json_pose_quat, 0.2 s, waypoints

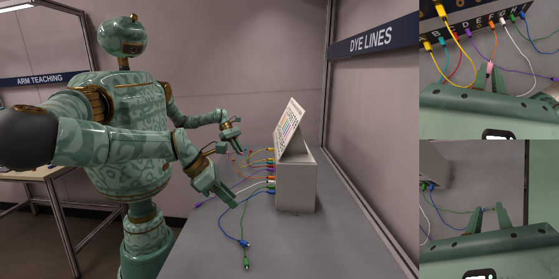R 446 -235 205, 60 16 -78, 26 -97 1, 30. L 405 298 152, 50 -35 -79, -58 -82 -1, 13. Base. Camera 538 -751 528, -25 93 -28, 97 24 -8
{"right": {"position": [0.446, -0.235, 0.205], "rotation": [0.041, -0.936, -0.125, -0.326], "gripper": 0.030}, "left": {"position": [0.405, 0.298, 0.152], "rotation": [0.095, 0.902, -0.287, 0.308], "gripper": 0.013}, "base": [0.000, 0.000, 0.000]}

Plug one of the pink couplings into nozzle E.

{"right": {"position": [0.447, -0.236, 0.205]}, "left": {"position": [0.438, 0.280, 0.141], "rotation": [0.066, 0.923, -0.208, 0.316], "gripper": 0.000}}
